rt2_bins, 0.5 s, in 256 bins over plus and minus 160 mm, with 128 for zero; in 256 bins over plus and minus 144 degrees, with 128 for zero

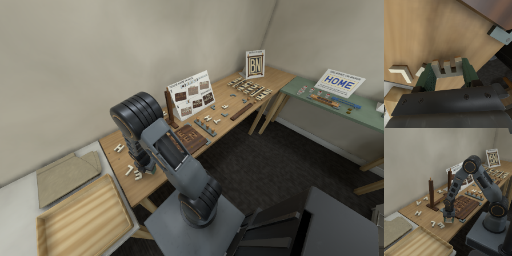R 401 47 797, 0 0 -100, -87 -49 0, 55. Base. Head -46 48. Camera -5 109 1513, 46 -49 -74, -72 -69 0

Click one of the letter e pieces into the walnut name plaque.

0 145 124 159 129 120 127 133 128 128 128 128 128
